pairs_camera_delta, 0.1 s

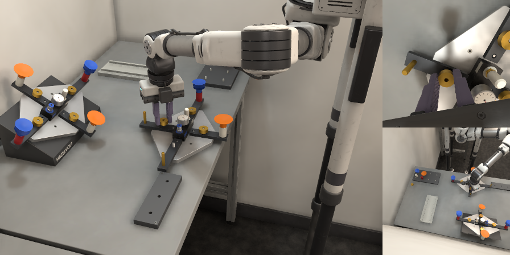R -78 -24 1224, 1 83 56, 94 -19 27, 23. Base. Camera 1573, -1 -83 -56

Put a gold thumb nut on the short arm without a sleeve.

position x=+0 y=+2 z=+1 grip=-23 | base forward=+0 left=+0 turn_left=+0.0
